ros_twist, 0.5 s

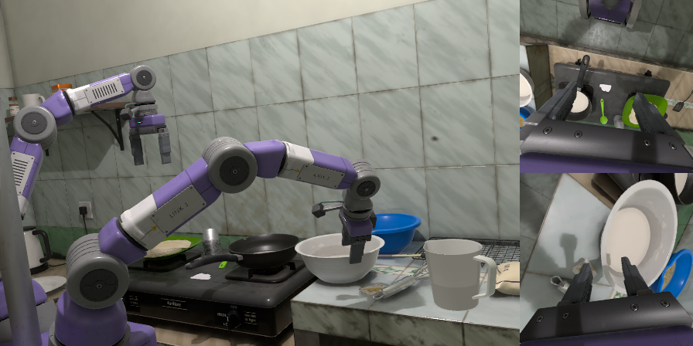R 533 -482 108, 40 34 -85, 65 55 53, 50. L 427 41 366, 0 0 -100, 0 100 0, 94. Camera -571 -963 459, 83 54 -12, 53 -84 -11

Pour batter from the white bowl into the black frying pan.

right_twist: {linear: {x: 0.031, y: 0.023, z: -0.081}, angular: {x: -0.04, y: 0.03, z: 0.00}}
right_gripper: {position: 0.036}
left_twist: {linear: {x: 0.000, y: 0.000, z: 0.000}, angular: {x: 0.00, y: 0.00, z: 0.00}}
left_gripper: {position: 0.094}
